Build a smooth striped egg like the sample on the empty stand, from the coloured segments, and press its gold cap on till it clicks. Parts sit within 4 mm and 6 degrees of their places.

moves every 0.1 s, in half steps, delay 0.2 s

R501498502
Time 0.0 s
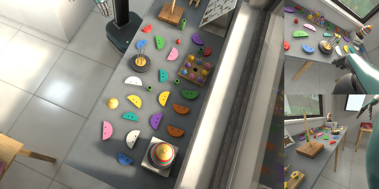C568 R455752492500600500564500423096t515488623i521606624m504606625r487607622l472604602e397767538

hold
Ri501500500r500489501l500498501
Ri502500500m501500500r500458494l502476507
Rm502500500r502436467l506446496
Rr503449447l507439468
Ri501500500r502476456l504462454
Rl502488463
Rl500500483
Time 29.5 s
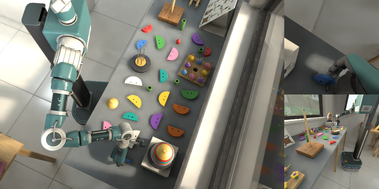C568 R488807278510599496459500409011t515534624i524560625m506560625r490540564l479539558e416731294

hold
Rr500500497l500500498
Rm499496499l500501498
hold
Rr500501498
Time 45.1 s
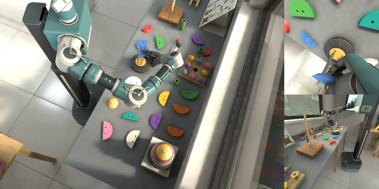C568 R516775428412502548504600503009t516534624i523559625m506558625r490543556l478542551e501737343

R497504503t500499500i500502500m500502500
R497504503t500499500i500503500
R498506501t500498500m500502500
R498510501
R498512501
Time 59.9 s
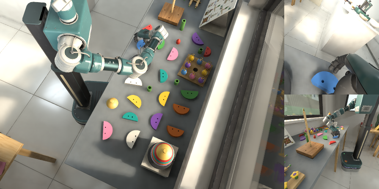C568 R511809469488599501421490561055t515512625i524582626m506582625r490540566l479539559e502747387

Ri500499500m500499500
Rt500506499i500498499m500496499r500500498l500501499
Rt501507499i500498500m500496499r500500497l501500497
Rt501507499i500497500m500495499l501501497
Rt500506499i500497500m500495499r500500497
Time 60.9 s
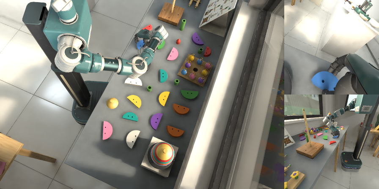C568 R511809469488599501421490561040t515519624i523574625m506574625r490540561l479539555e502747387

hold
Rt499506499m500496499r500501499l500501499
Rr500501500
Rt499505499m500497499l500500501
hold
Rr500500501
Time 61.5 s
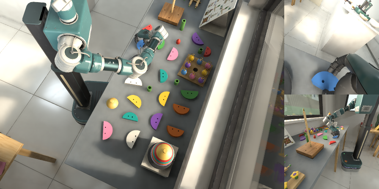C568 R511809469488599501421490561040t515519624i524574625m506574625r490542558l478541552e502747387

Rt500507499m500496499
hold
Rr500500499
hold
R500498500
R498490501
R498478501
R497464499
R499450498e514474492
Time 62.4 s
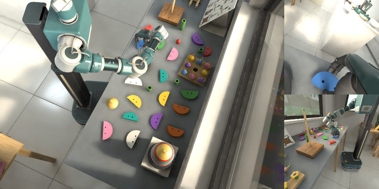C568 R511809469488599501421490561040t515519624i524574625m506574625r490542558l478541553e502747387

R499436498e517466488
R497424497e518464487
R494418492498498501500e519466483
R494414487e520458482
R495416485500496500500e523444478
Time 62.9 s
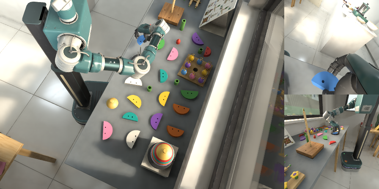C568 R511792469489599501421490561040t515519624i524574625m506574625r490542558l478541553e507738382

R495416480e519442478
R495418478501496502500e512454479
R495418476501494502500e511460480
R492428464498492501500
R489440448498490501500
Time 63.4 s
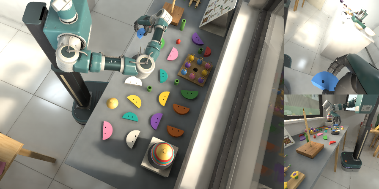C568 R511771464488599501419490558040t515519624i524574625m506574625r490542558l478541553e511727377

R487462433500486500500
R487482423500484500500t501506499e497492440
R487494418498484501500
R487498418498484501500
R487510433498486501500
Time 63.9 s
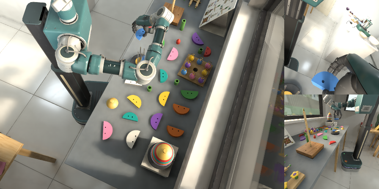C568 R508757446489599499413490548040t515519624i524574625m506574625r490542558l478541553e511721361

R490526454498490501500t500507499i499497499l500500499
R495534478
R498532495r499501499
R496520502e497504499
hold
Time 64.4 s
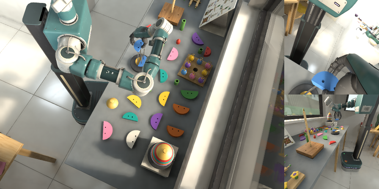C568 R506762432489599497409491540040t515519624i523574625m506574625r490542558l478541553e508725352

hold
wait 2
R499500503
hold
R500500504
R500500504
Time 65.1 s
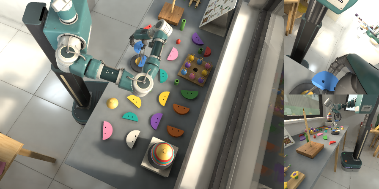C568 R506764432488599497409491540040t515519624i523574625m506574625r490542558l478541552e508725352

hold
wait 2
R496502502502498499500
R496504502
R496504500
R497504499500498500500
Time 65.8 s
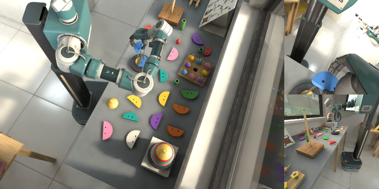C568 R506765433489599498409490539040t515519624i523574625m506574625r490542558l478541552e508725353

R498504501
hold
R496502502
R496502502
R496504502
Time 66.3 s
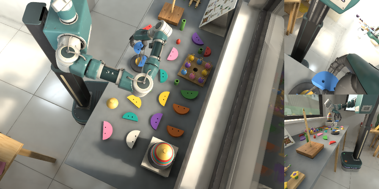C568 R506766432489599498408490538040t515519624i523574625m506574625r490542558l478541552e508726352

R499504503
hold
R499502503
R496504502
hold
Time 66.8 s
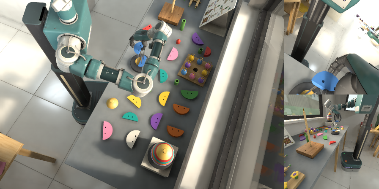C568 R506766432489599498408490538040t515519624i523574625m506574625r490542558l478541552e508726352

R499502503
R499504503
R497506503
R498506501
R498506501
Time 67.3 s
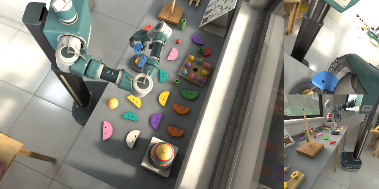C568 R506768432489599498408490538040t515519624i523574625m506574625r490542558l478541552e508727352

R498506501
R497508503
R499510503
R499510503
R496510502
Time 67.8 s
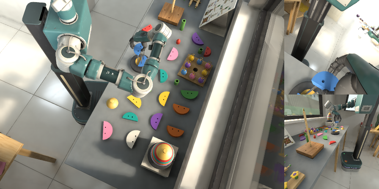C568 R506770432489599498408490538040t515519624i523574625m506574625r490542558l478541552e507728352

R496510502
R496510502
R496510502t499507499i500498500m500496499l501501500
R499510503
R499510503
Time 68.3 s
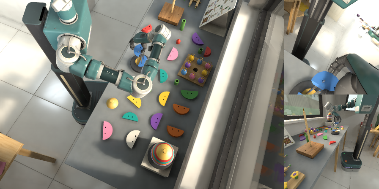C568 R506772432489599498408490538040t515519624i523574625m506574625r490542558l478541552e507729352

R499500503
Rm500499500
R495496502m500499500
Ri500498500m500498500
hold
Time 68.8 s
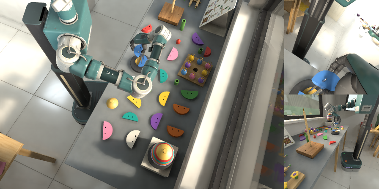C568 R506774432489599498408490538038t514520624i523573625m506571625r490542558l479542552e507730352

hold
Rm500499500
Rt500503500i500499500
Rt500501500i500501500m500501500
Rt500499500
Rt500499500i500502500m500502500
Rt500498500i500503500m500503500
Rt500497500i500504500m500504500
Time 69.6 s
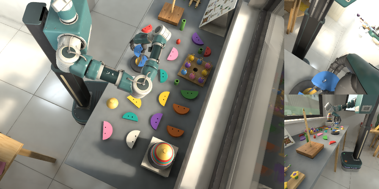C568 R506774432489599498408490538040t514518624i524573625m506572625r490542558l479542552e507730352

Rt501493500i500508500m500509500r500500502l500498502
Rt501494500m500508500r500501504l500498503
Rt501497500r500498506l500499502
Rr500499504l500500502
hold
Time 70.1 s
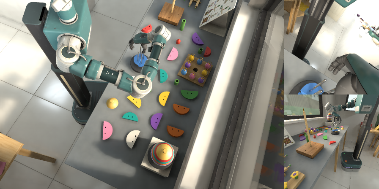C568 R506774432489599498408490538056t515511624i524581625m506581625r490543560l478540555e507730352

Rr500500502l500500502
hold
Rl501500502
Rr500499501
Rl501500502
Rr500499501
hold
Rt500501500i500499500l500499501
R494498505t500505500i500495500m500495500
R486496508
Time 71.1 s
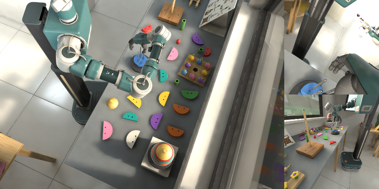C568 R506774432489599498408490538056t515511624i524582625m506582625r490540566l479539559e507730352

R475496513t500505500i500495500m500495500
R465494516t500504500i500495500m500495500
R458494519499500494500t500504500
R451496522497500488500t500499500i500499500m501500500
R455502521494500481500t500505500i500498500m500498500r500500499l500500499
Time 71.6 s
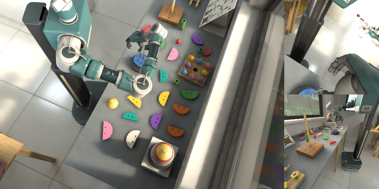C568 R500772435489599498408491538043t515517624i524575625m506575625r490540566l478539560e507730353

R465506516492500473500t500502500i500499500m500499500r501500500l501500500
R475510512490500469500t500504500m500498500r500500499e511472515
R478514510490500469500t499500500i500501500r500500501e511470519
R484520509490500469500t500499500
R495528504490502469500t500499500
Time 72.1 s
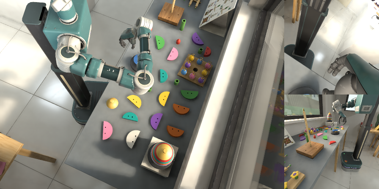C568 R491774439512599491409515538037t515521624i524573625m506573625r490540566l479539560e509726356

R508540498490500469500m500501500
R519548494491500471500
R524550491493500475500
R524552491495500480500
R522550490496500486500
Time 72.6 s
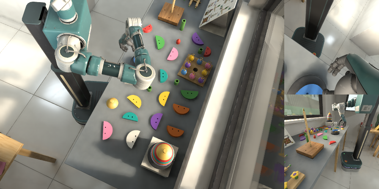C568 R494784438539590482417543536039t515520624i524574625m506574625r490540567l479539560e510723362

R518542492
R515532495
R509524496
R505514498
hold
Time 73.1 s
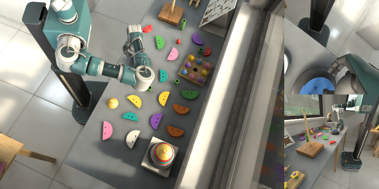C568 R500795435546586480421550535039t515520624i524574625m506574625r490540567l479539560e509727362

hold
hold
hold
hold
R496498502
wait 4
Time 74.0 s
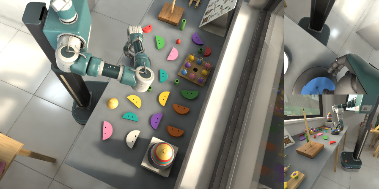C568 R501796435546587480421550535039t515520624i524574625m506574625r490540567l479539560e509727361

R498502501
R498504501
R498506501
hold
R499502503
R499502503
R498504501
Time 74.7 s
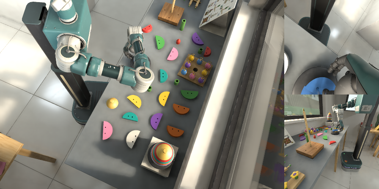C568 R501797435546587480421550535039t515520624i524574625m506574625r490540567l479539560e509728361

hold
R498502501
hold
hold
R499502503
hold
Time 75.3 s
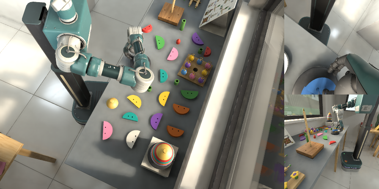C568 R501798435546587480421550535039t515520624i524574625m506574625r490540567l479539560e509728361

hold
R498502501
hold
hold
hold
R498502501
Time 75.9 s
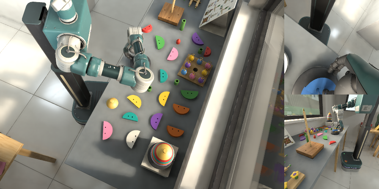C568 R501799435546586480421550535039t515520624i524574625m506574625r490540567l479539560e509729361

Rt500501500
R499504503
hold
hold
R500504500t500502500
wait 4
R501506502t501503500
hold
R500508500
Rt500504499
hold
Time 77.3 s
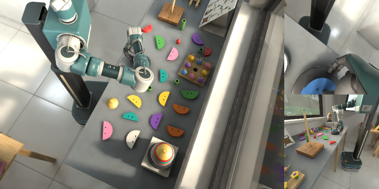C568 R501799435547586480421551535040t515519625i524574625m506574625r490540567l479539560e509729361

hold
R500508500t500505500
hold
R500510500t500506500
hold
R499500503500500500500
R500500500t500507499
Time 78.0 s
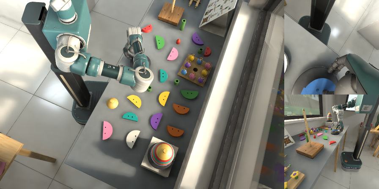C568 R501799435547586480421551535041t515518624i524574625m506574625r490540567l479539560e509729361

R500502500t500506499
hold
hold
hold
Rt501504500
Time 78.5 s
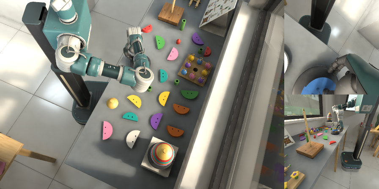C568 R501799435548586480422552535038t515521624i524574625m506574625r490540567l479539560e509729361

R502504499500500504500
R505508498
R507508497499500503500
R499500503500500500500
Rt501502500
hold
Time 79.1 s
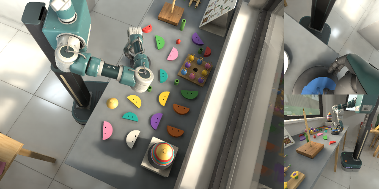C568 R501799435547586480421551534036t515523624i524574625m506574625r490540567l479539560e509729361

Rt500500501
hold
Rt500499500
hold
R500500500498500496500t500499500
R497496499497500493500
R496494502498500495500t499498500
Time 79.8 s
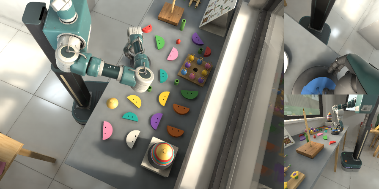C568 R501799435547586480421551534037t515522624i524574625m506574625r490540567l479539560e509729361

R498492501t500499500
R502492499
R505494498
R508498498
R508500498
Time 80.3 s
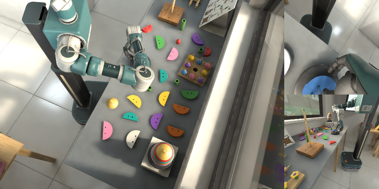C568 R502797434550584479423554534039t515520625i524574625m506574625r490540567l479539560e509727362

R507500497
R505500498
R504498500
R503498501
R502498499
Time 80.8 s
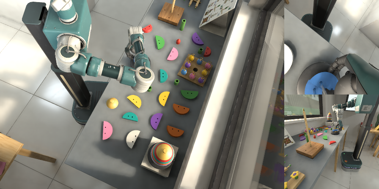C568 R504797433550584479423554534039t515520625i524574625m506574625r490540567l479539560e509727360

R500498500
R500496500
hold
R499496503
R499496503
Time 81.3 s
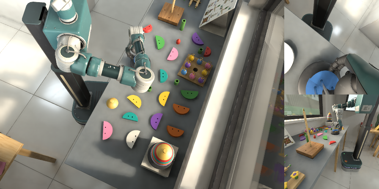C568 R505796433550584479423554534039t515520625i524574625m506574625r490540567l479539560e509726360

R499496503
hold
R498498501
R498496501
hold
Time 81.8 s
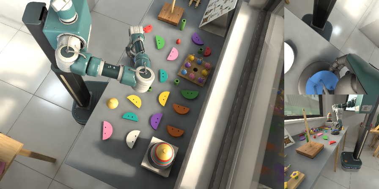C568 R505795433550584479423554534039t515520625i524574625m506574625r490540567l479539560e509726360

hold
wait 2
R496502502
R496504502
R499504503
R499504503
